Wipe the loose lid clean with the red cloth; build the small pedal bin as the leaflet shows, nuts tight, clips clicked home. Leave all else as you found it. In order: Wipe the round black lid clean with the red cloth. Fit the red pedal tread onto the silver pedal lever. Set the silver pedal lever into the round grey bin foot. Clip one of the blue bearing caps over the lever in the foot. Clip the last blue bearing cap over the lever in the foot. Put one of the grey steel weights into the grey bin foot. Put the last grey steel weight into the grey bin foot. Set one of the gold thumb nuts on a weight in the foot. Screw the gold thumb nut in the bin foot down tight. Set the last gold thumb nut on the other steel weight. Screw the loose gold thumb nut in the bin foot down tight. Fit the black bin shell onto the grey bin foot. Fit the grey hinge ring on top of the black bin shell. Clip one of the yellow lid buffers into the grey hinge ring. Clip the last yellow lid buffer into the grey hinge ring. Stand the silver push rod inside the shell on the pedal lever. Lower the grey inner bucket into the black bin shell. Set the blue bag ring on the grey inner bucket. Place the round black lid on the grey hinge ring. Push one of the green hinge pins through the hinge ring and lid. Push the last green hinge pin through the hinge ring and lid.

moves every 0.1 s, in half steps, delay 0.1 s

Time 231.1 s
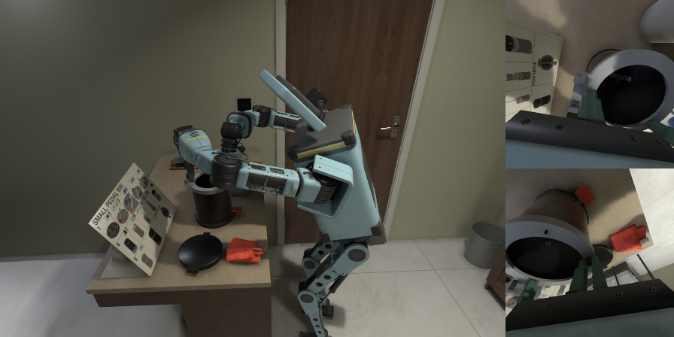C530 R463669516482592465589500455010e505630605 L428671524499600500600501507000e472625462

R500500500
R500500500503500500500 L499492502
hold
L500500500
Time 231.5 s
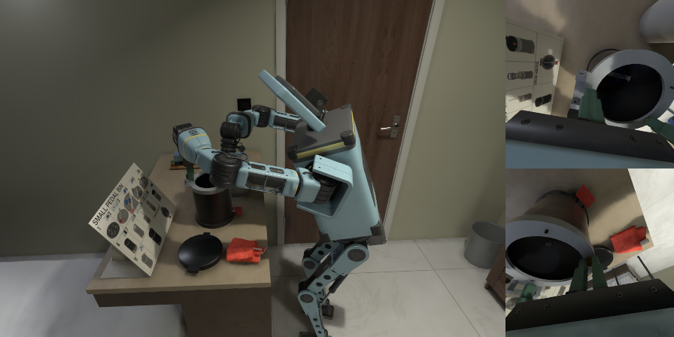C530 R463669516483593467589500455010e505629604 L427668524499600500600501507000e472624462

R499500502500500500510 L500494500
L500464500
L502430501e512462514
L502416501
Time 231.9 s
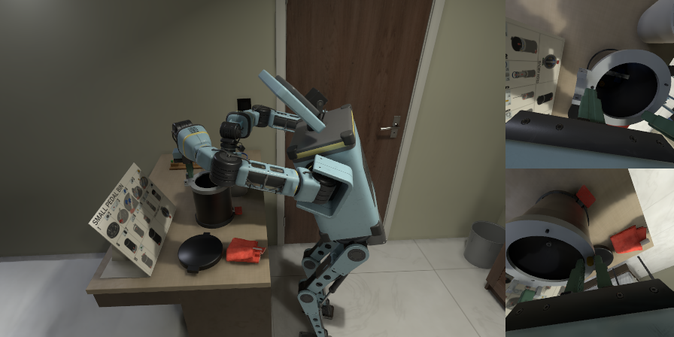C530 R463669516483593467589500455020e505629604 L427663524499600501600501507000e473623463

R501498498 L503422500
R500478500 L501456498
R500456503 L500486500
R514454518
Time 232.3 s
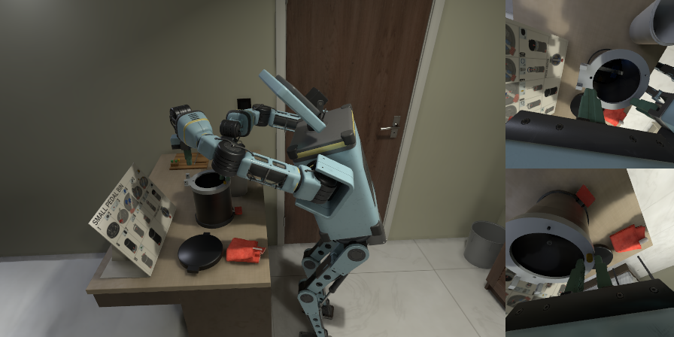C530 R463665516483593467589500455020e505628604 L428650524498600500600502507000e475615466

R530462540
R545472571
R554482595e537490600
R554498608e547498610
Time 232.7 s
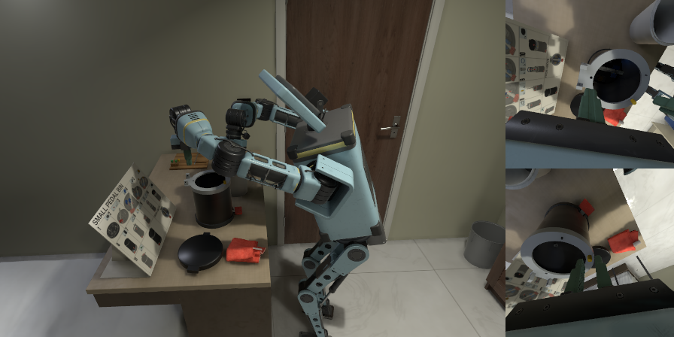C530 R471658527483593467589501455020e508624613 L427650524498600500600502507000e475615466

R551510613e551516608
R545520614e556526602
R542528614e566532602
R542532614e574534595
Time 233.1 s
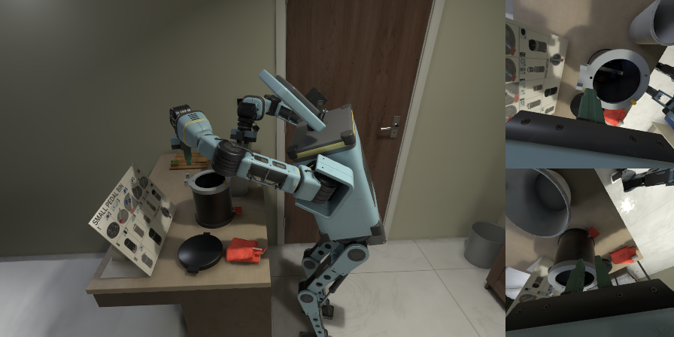C530 R481660552482593467589501455020e520626636 L427650524498600500600502507000e475615466

R541532608e580534587
R539522589
R529512564
R516508535
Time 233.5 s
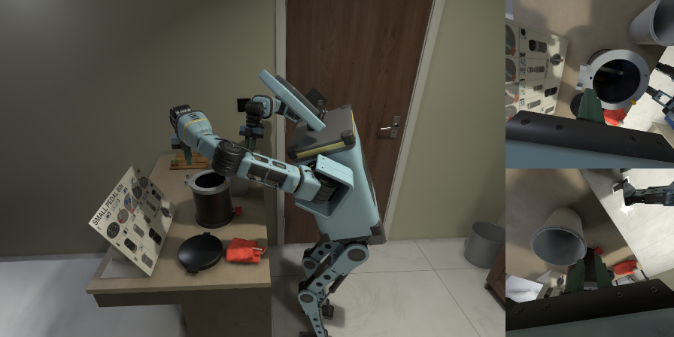C530 R490665573483593466589500455020e536633655 L428650524498600500600502507000e475615466

hold
hold
hold
hold
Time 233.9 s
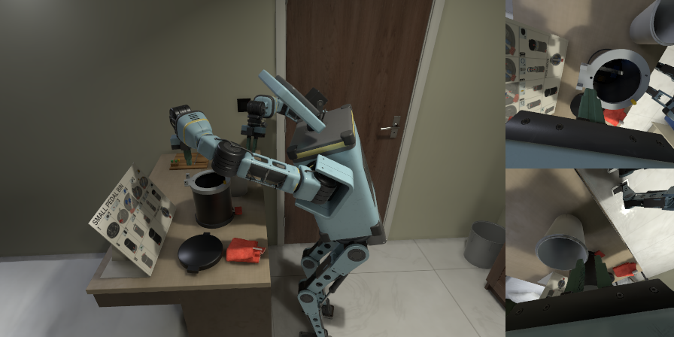C530 R491666576483593467589500455020e540634658 L427650524498600500600502507000e475615466

hold
B500499502
B499496509
R500500500 B498491518
B496487527
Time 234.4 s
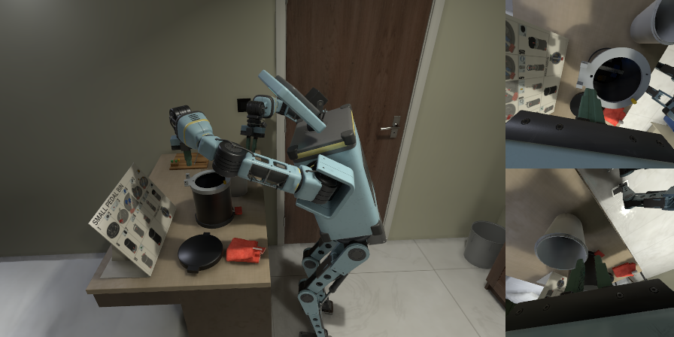C530 R490666575484593467590500457020e539634658 L428650522499600500600501509000e476615466

B495483536
B494479544
B494475552
L499500502 B493472559
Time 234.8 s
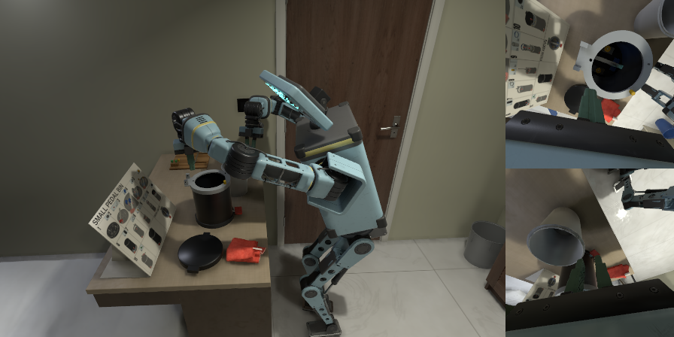C530 R489666571488593465595500467020e529634659 L433650511498600500598502520000e486615462

B493469565
B492467570
B492465574
B492463578
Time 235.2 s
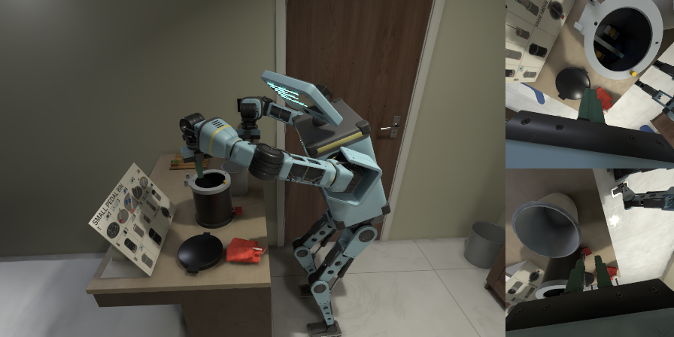C530 R488666565495593463599500487020e510634659 L445650495498600500592502540000e506615457

B491462580
B491462581
B491462580
B492462579
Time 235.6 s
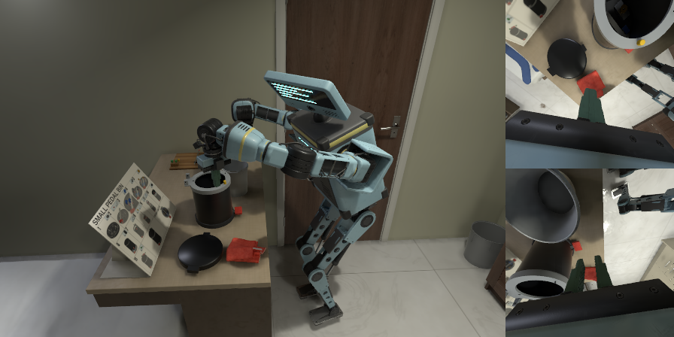C530 R488666557504593463599500512020e487634653 L464650479498600499579502561000e532615457

B492463577
B492465573
B492467569
B493470564
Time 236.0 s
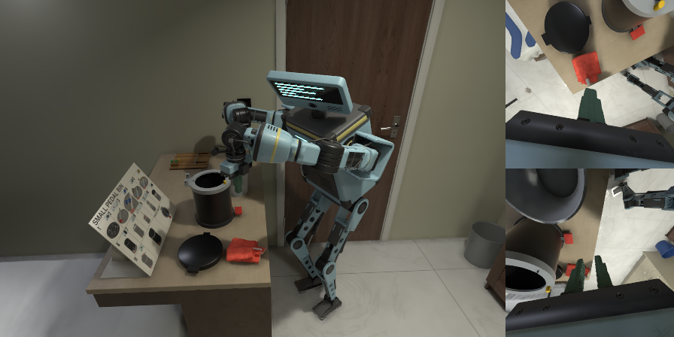C530 R490666550513593465594500534020e466634643 L484650468499600499563502577000e556615462

B493473557
B494477550
B495480542
B496484534
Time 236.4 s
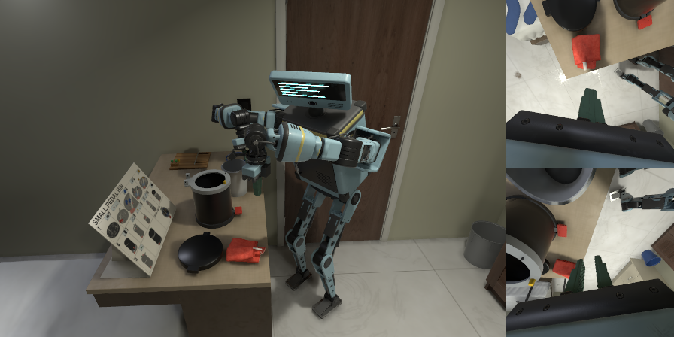C530 R492666545518593468587500549020e453634632 L500650463499600499549502587000e573615470

B497488525
B498493516
B499497507
hold
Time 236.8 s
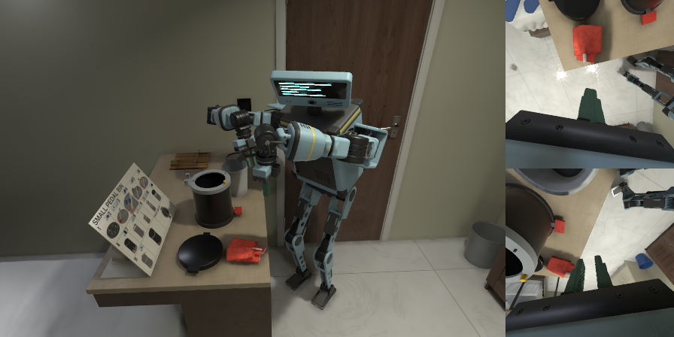C530 R493666543520593469583500555020e447634626 L507650462499600499543502590000e580615474

hold
hold
hold
R473508522503506500500
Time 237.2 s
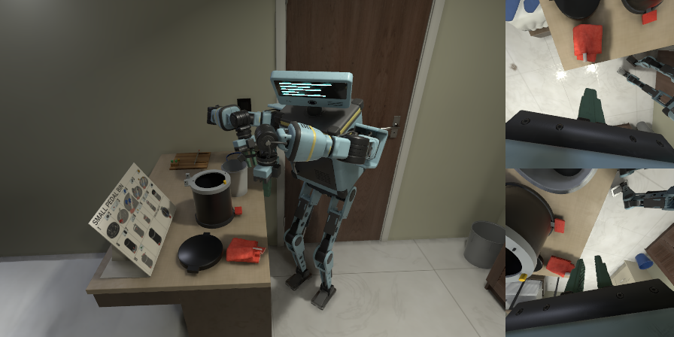C530 R493666542520593469583500555020e447634626 L507650461499600499543502590000e580615474

R445516546507514498500
R418520563508520496500
R400520570509526494500
R393520573511530496500
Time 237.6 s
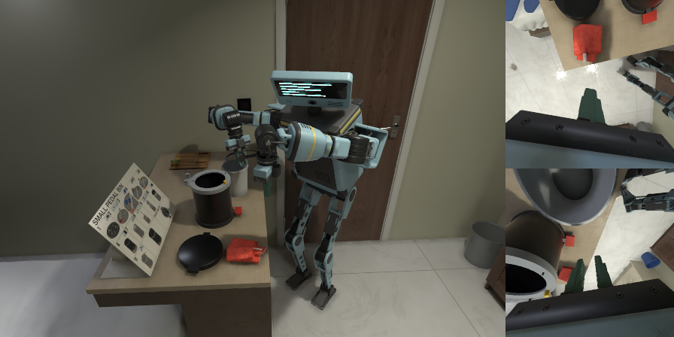C530 R480669553519594471589496545020e447637637 L507650461499600499543502590000e580615475

R392518571514530495500e516510579
R392516571515532496500e517506570
R392516574514532498500e518506559
R395516577512534497500
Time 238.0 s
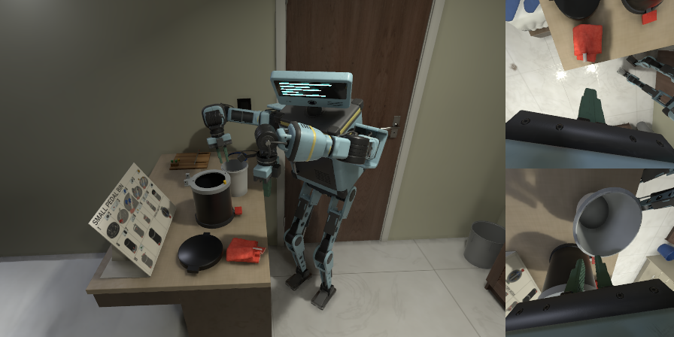C530 R456673569516596476597489522020e450640655 L507650461499600499543501590000e580615475

R397512578512536497500
R397514581514534498500
R398512583513536500500
R401512586513536500500
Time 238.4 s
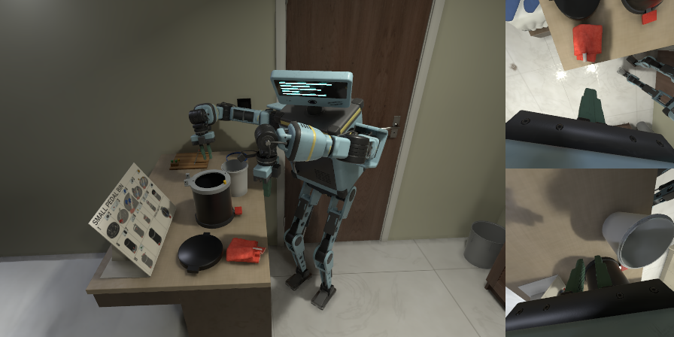C530 R433676586513597481599486495020e454642665 L507650461499600499543502590000e580615475

R404512588512536501500
R407512591512536501500
R409512595512536501500
R413514597512536501500
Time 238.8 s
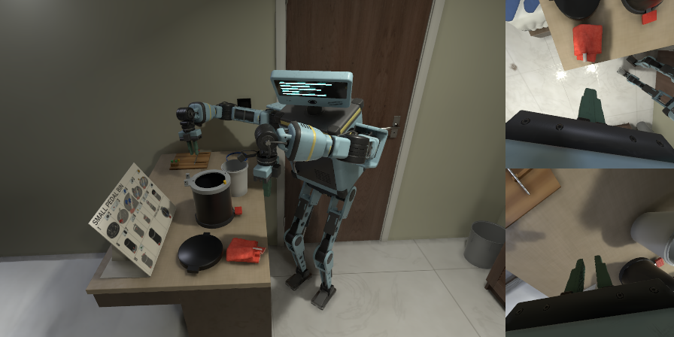C530 R410679609509599487592487464020e456644671 L507650461499600499543502590000e580615475

R416516599512536501500
R419518599510536503500
R422520601510536503500e498496496
R425524604508534503500e494494491
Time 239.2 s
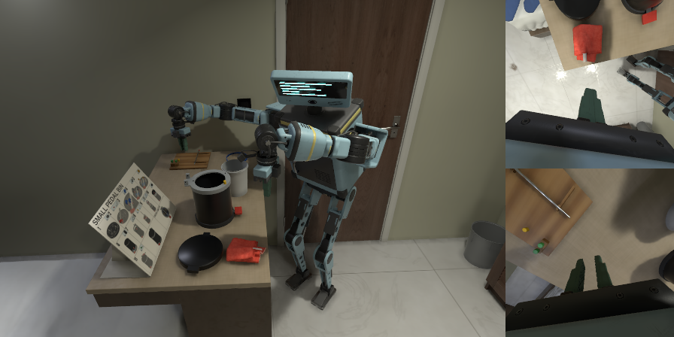C530 R395682628506599491581490442020e457644671 L507650461499600499543502590000e580615475

R429528605508532503500
R435540604509532504500
R442552601509530504500
R453572587508528506500
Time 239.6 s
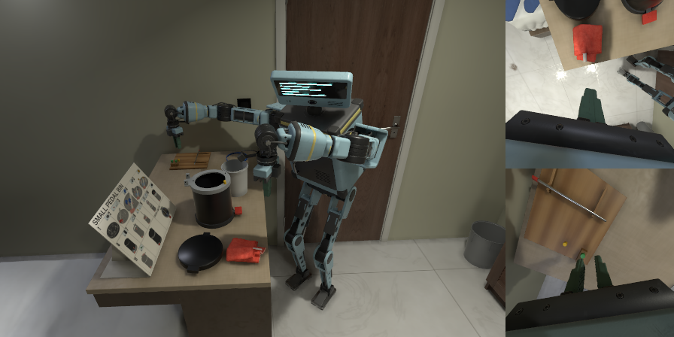C530 R381690652504600496564494423020e455644668 L507650462499600499543502590000e580615475

R465590566506526505500
R478588539505518504500
R489572512503508502500
R496542499
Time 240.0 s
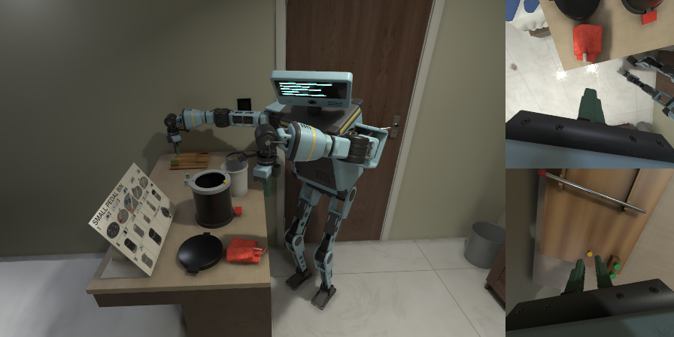C530 R375708664501600499551498414020e451649660 L507650462499600499543502590000e580615475

hold
hold
hold
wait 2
R501500498
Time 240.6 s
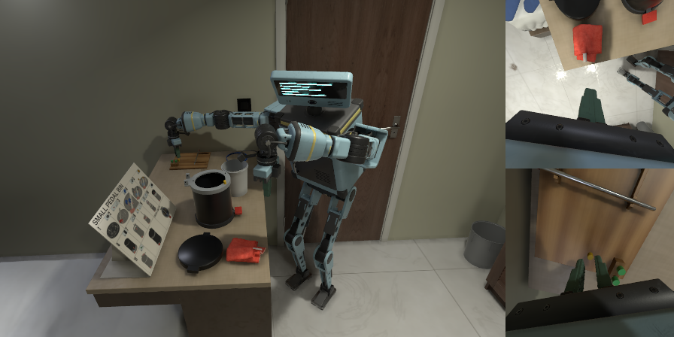C530 R374711664501600500551499414020e451651658 L507650461499600499543502590000e580615475

hold
hold
hold
R498514499502500501500
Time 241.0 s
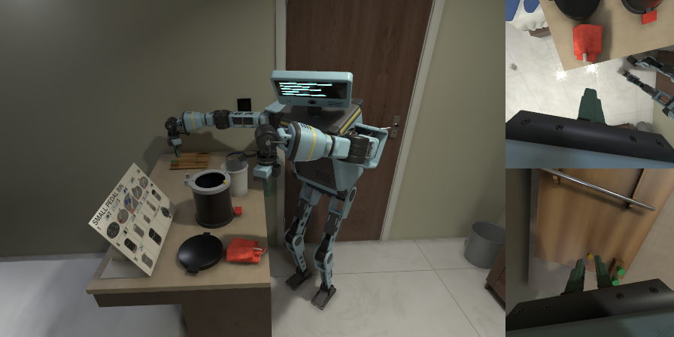C530 R374711664501600500551499414020e451651659 L507650461499600499543502590000e580615475

R498528499
R501530498
R500526500
R500516500499500502500
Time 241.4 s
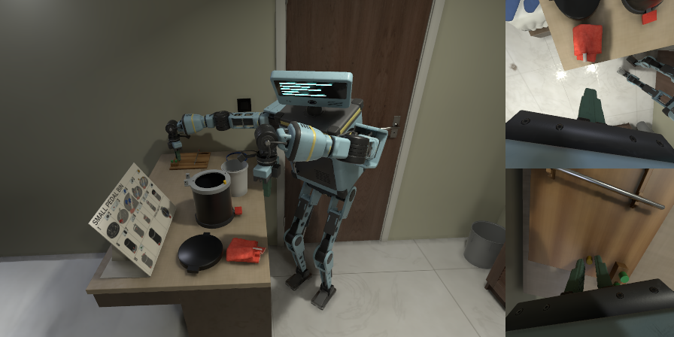C530 R374716663500600500551500414020e451653659 L507650461499600499543501590000e580615475

hold
hold
hold
R500500500500500500480
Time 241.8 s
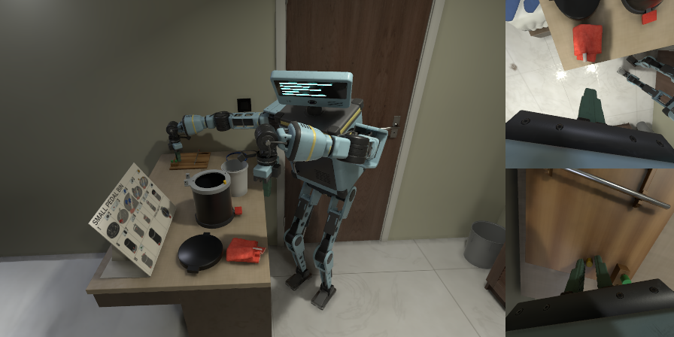C530 R374718663500600500551500414020e451654659 L507650462499600499543502590000e580615475

hold
hold
hold
R500494500
R500470500500498500500
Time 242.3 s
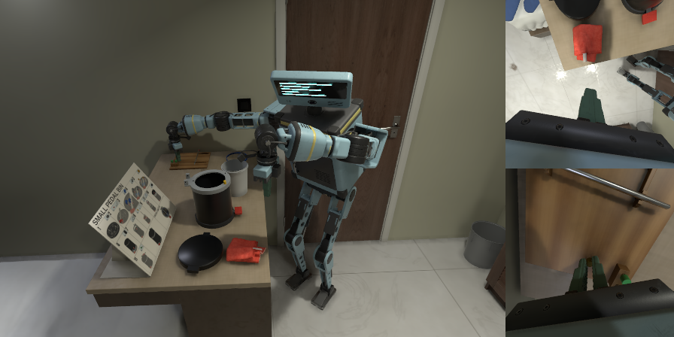C530 R374718663500600500551500414010e451654659 L507650461499600499543502590000e580615475

R501440496500494500500
R508412476500484500500
R518402453500472500500
R530416433501466498500
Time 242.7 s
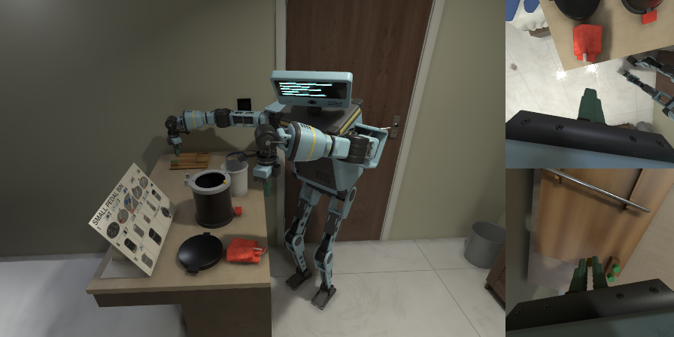C530 R375706661499600500556500417010e452649663 L507650462499600499543502590000e580615475

R541438418500464497500
R552454407498462499500
R561462398498458499500
R569468394498456499500
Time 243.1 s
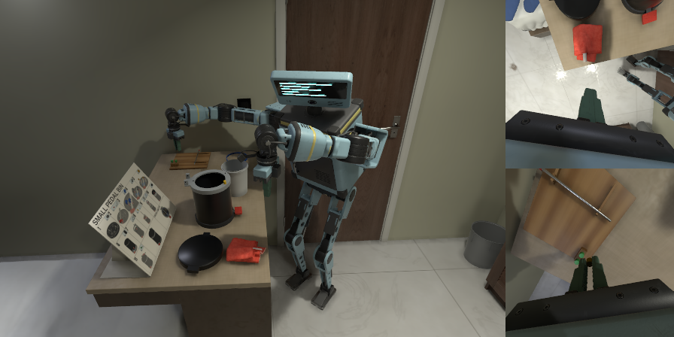C530 R383691644499600500576500435010e456645670 L507650461499600499543501590000e580615475

R575474393500456497500e502490504
R578478396501454498500
R579478397500454500500
R584480401498452499500
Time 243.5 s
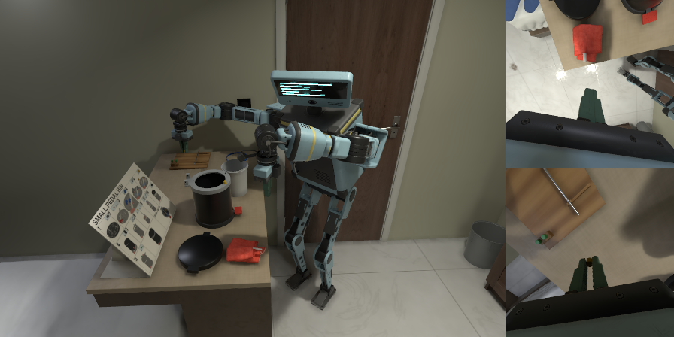C530 R399684622499600501593501464010e457644672 L507650461499600499543502590000e580615475

R586480402500452497500
R587482403500452497500
R589482404500452497500e482488461
R592482407500452497500e480484453
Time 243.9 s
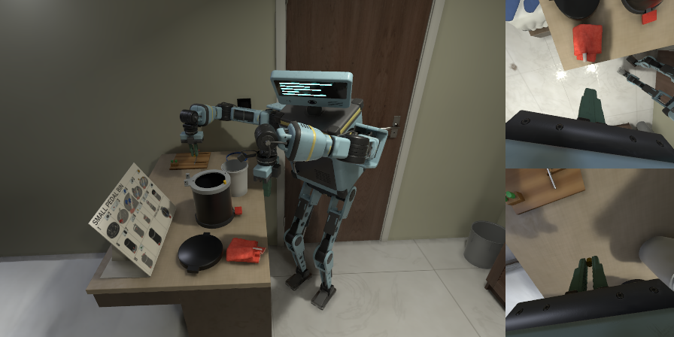C530 R418680601499600501600501499010e454643667 L507650462499600499543502590000e580615475

R593480409500452497500e479486444
R593478412500452497500e479484437
R595480413501452498500
R595478413500452500500
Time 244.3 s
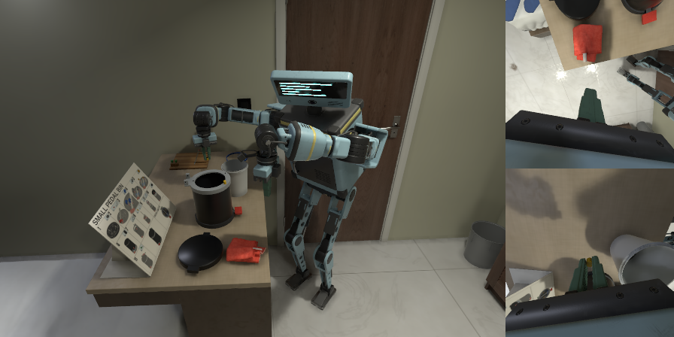C530 R438675581499600501594500535010e450640655 L507650462499600499543502590000e580615475

R596478415498454499500
R597478417498454499500e491478411
R598476419500454497500e497474403
R597476420501456498500e505472396
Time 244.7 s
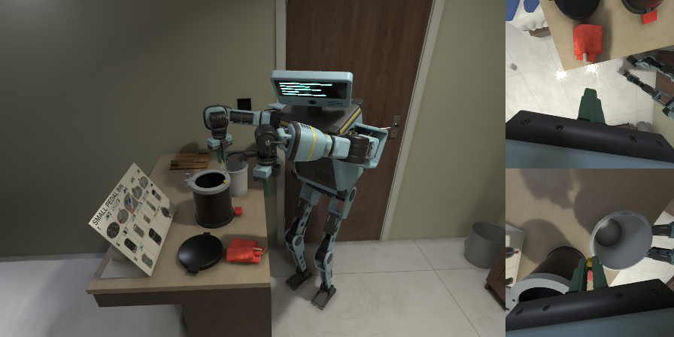C530 R459670563499600500575501566010e447636636 L507650461499600499543501590000e580615475

R597476420500458500500e517454398
R598476419498458499500e524454401
R597474420498460499500e532468394
R595474419498462499500e539474394
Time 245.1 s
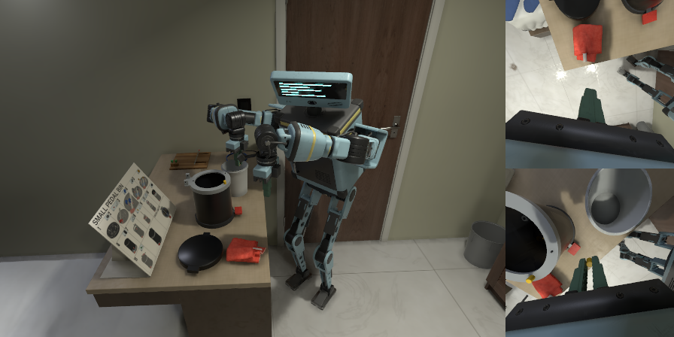C530 R480665545499600501550500587010e450627613 L507650461499600499543501590000e580615475

R594474418498464499500
R581474425498470499500
R562482441500480500500e546478432
R536488465500490500500e530480463
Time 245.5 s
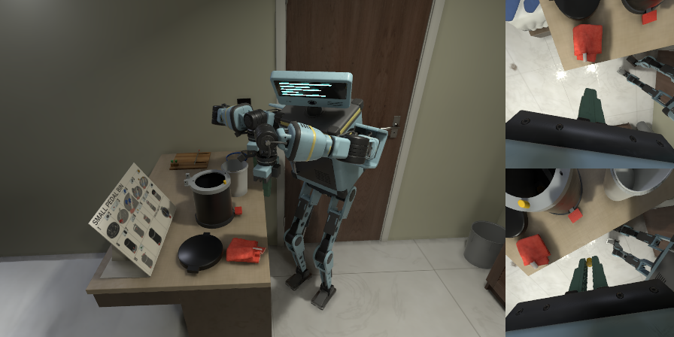C530 R500659528499600501525500597010e460622591 L507650461499600499543502590000e580615475

R512494487e512486491
Re501500498
hold
hold
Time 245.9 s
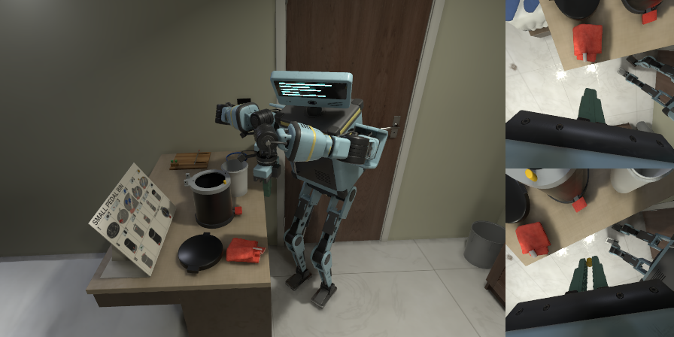C530 R505657523499600500521500598010e464619586 L507650462499600499543502590000e580615475

hold
B501502495
B504506484
B507511469
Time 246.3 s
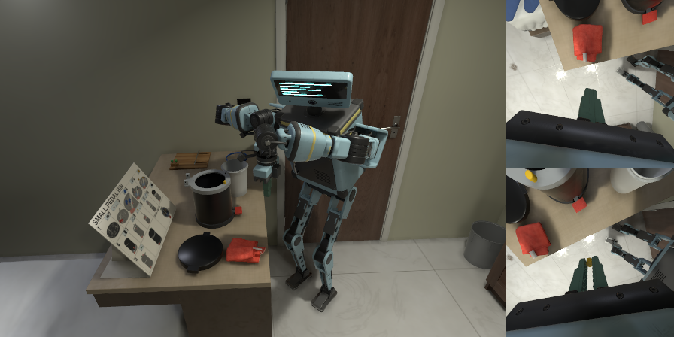C530 R505658524499600501521500598010e464619586 L506650462499600499544502590000e580615474

B510515455
B513519444
B516521436
B517523431
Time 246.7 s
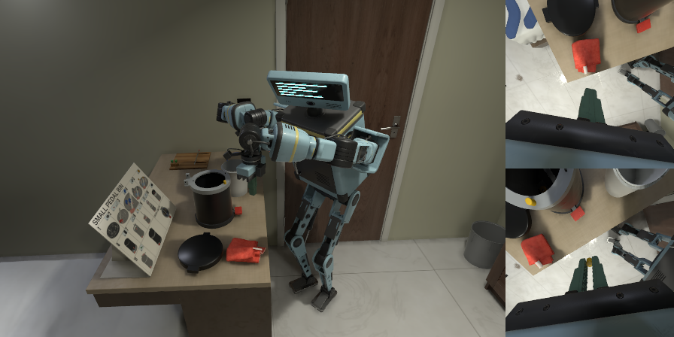C530 R498658527499600501534500594010e465619594 L492650465499600499555502584000e566615468

B517524428
B517524429
B516522433
B515520440
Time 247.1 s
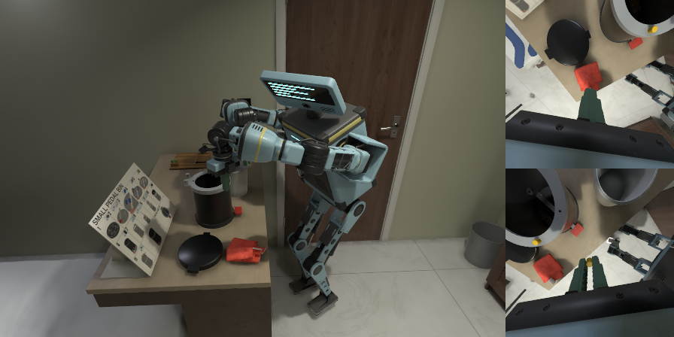C530 R485658534500600501555500583010e471619610 L465650476499600499573501568000e535615462

B512516450
B509512462
B505508476
hold
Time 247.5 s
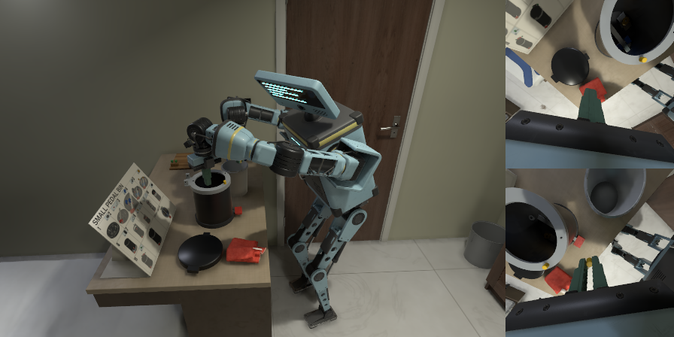C530 R479658540500600501566499576010e474620615 L451650485499600499581501558000e522615461

hold
hold
hold
hold
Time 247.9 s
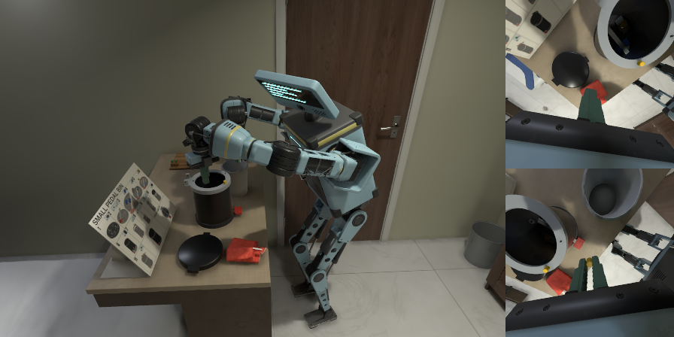C530 R479658541500600501567500575010e474619616 L450650486499600499582502557000e520615461

hold
hold
hold
R469500492 L484508525500490500500
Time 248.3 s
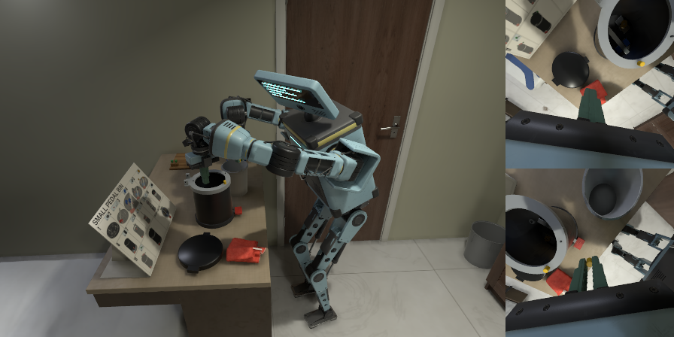C530 R479658541500600501567500575010e474619616 L450650486499600499582502557000e520615461

R436504485 L463516552500478500500
R423516483 L445524574500466500500
R428526483 L436526582500458500500
R454534488499500502500 L451534578500464500500
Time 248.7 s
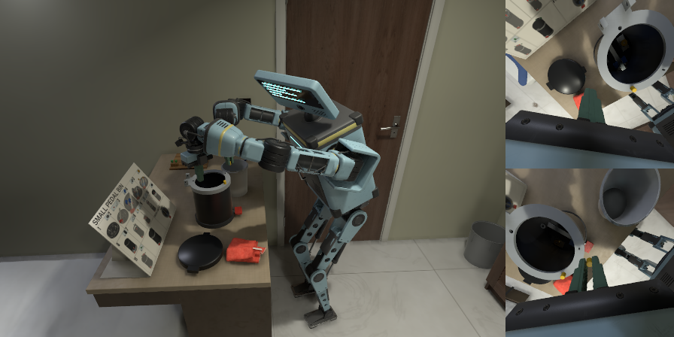C530 R466660538500600501567499574010e474622613 L441653498499600500570501572000e514617472

R484536495 L473542567500472500500
R498524499 L488546539500484503500
L498544513e497510488
R501502498 L500528497500500500500e501504488
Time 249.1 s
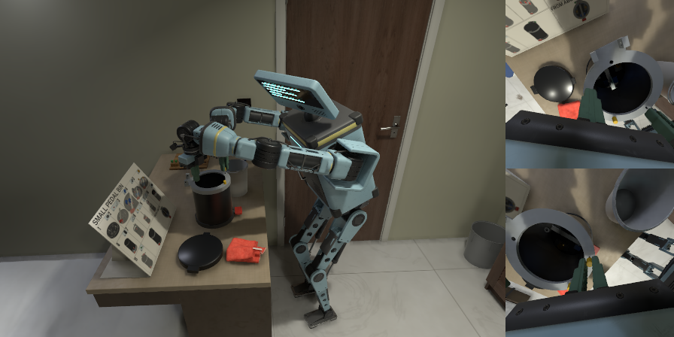C530 R462666537500600500567500574010e473626612 L435663510498600500556501583000e508623487

hold
hold
hold
hold
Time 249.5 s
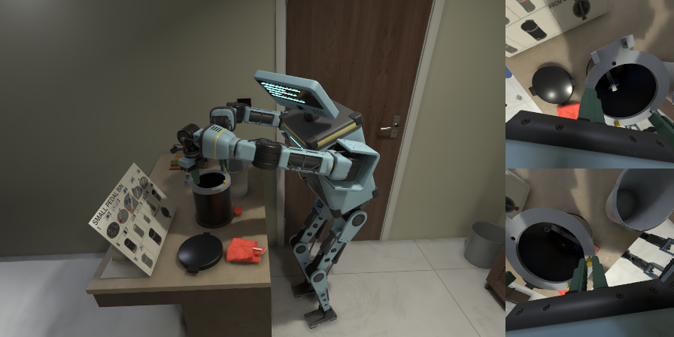C530 R462666537500600500567500575010e473626612 L435665510498600499557501582000e508623486

L500502500
R498504499 L500504500
R498510499 L500508500
R501514498498500499500 L500510500
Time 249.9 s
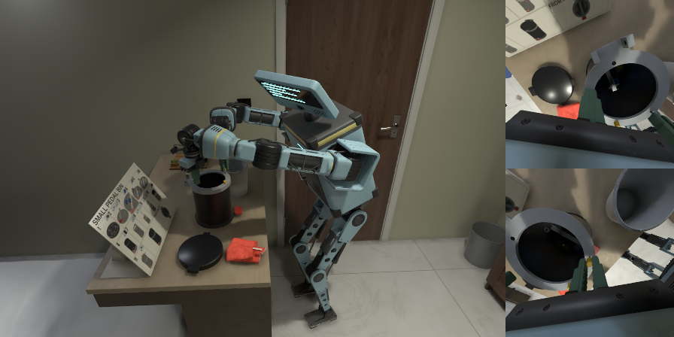C530 R462666537500600500567500574010e473626612 L435665510499600499557501582000e508623486

R501510498 L500512500
R500504500 L501512498
R500502503 L501512498
L501508498
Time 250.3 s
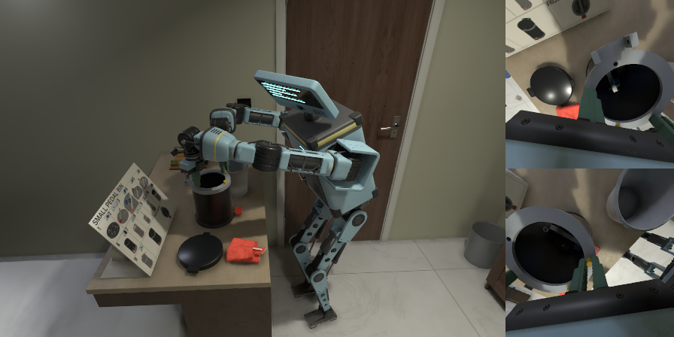C530 R462668537500600500567500574010e472627612 L436668509498600500557501582000e508625485

R498502499 L500504500501500498500
hold
R502500497
R503504500
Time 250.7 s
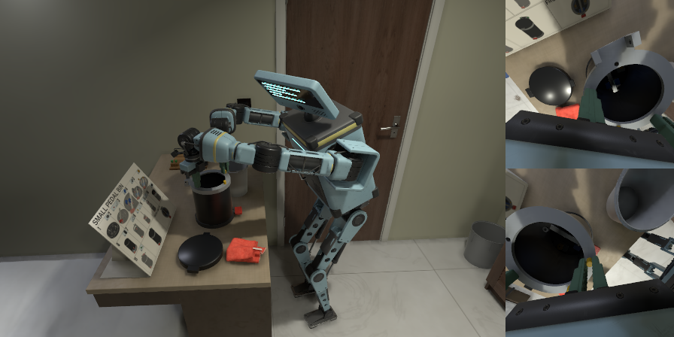C530 R462668537500600500567500574010e472627612 L436669509499600500557500582000e508625484

R500508500
R500510500
hold
hold
R500508500 L500510500
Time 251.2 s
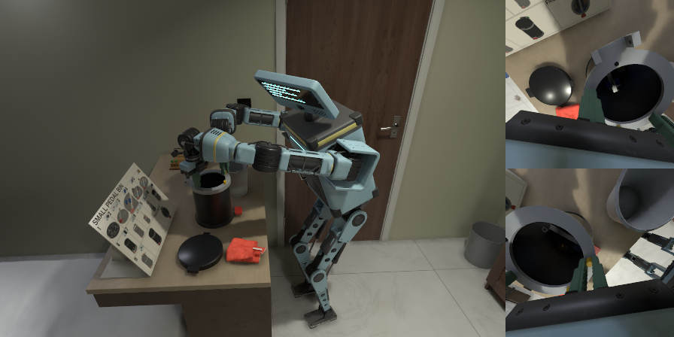C530 R462669537500600500567500574010e472628612 L436669509499600500557500582000e508625484

R500512500 L500520500
R500518500 L498520499
R500524500 L498514499
R500528500 L497520500
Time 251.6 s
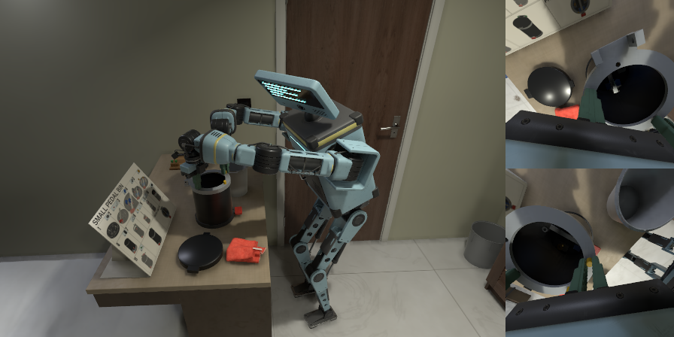C530 R462670537500600499567501574010e472628612 L436671509499600500557501582000e508626484

R500532500 L497524500
R500534500
R498532499
R498524499 L497518500
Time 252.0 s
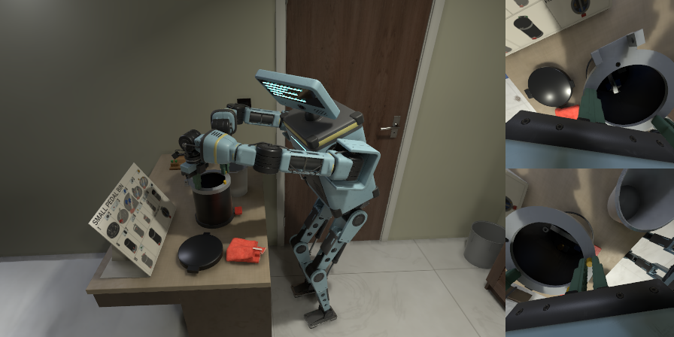C530 R462670537499600499567502574010e472628613 L436671509498600500557501582000e508626484

R498516499 L497508500
R500508500 L497496500
R500502500 L498486499
R500500500 L500484500
